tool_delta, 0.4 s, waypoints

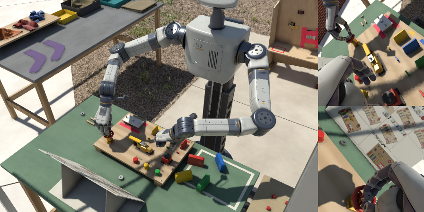R -290 1055 1037, 0 100 0, -25 0 -97, 14, tips 15 32 124, 24 62 125, 6 61 125, -10 40 64, -21 40 58. L 7 1021 897, -1 100 0, 82 1 -57, 41, tips 15 -19 124, 24 -75 126, 7 -74 125, -10 -40 66, -22 -39 60. Base. Camera 2013, -2 65 76, 100 3 0

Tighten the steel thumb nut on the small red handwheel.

R500501500500500550486t503525490i498485494m499486494r500500496l501501496 L500500500500500500501t500500500i500500500m500500500r500500500l500500500 B500500500
